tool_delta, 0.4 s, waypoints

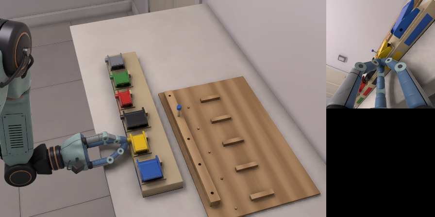R -105 750 591, 96 -1 29, 1 100 0, 0, tips 0 -5 147, 5 4 147, -5 4 146. Base. Camera 794, 0 73 69, 100 0 0

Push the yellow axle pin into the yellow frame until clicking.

R500500504500501499500t500508496i489492494m508494495 B500500500
